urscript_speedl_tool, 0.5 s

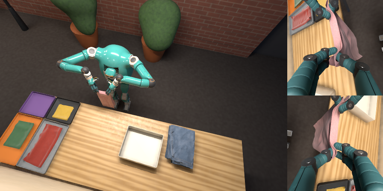R -397 1394 809, 37 81 -46, 0 -49 -87, 0, tips 0 -7 146, 12 5 147, -12 6 148. L -285 1392 784, -54 80 -25, 38 50 78, 0, tips 0 6 145, 12 -3 147, -12 -4 148. Base. Camera 2483, 5 87 48, 100 -5 0

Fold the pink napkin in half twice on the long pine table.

speedl(in_tool([-0.036, 0.041, 0.049, -0.06, 0.01, -0.02]), a=5) # right
rq_move(255) # right
set_thumb([0.000, 0.000, 0.000]) # right
set_index([0.000, 0.000, 0.000]) # right
set_middle([0.000, 0.000, 0.000]) # right
speedl(in_tool([-0.036, -0.040, 0.048, 0.07, 0.00, 0.03]), a=5) # left
rq_move(255) # left
set_thumb([0.000, 0.000, 0.000]) # left
set_index([0.000, 0.000, 0.000]) # left
set_middle([0.000, 0.000, 0.000]) # left
set_base([0.000, 0.000, 0.000])
